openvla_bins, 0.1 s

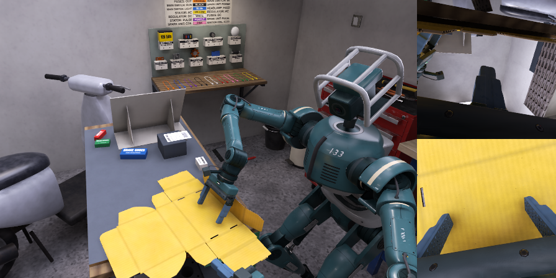R 5 248 1023, -42 89 17, -57 -41 72, 104. L 21 340 792, -64 -29 71, -77 22 -60, 0. Base. Camera 1596, 1 -87 -49

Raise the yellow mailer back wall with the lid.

128 128 128 128 128 128 241 122 137 130 139 127 127 0 128 128 128
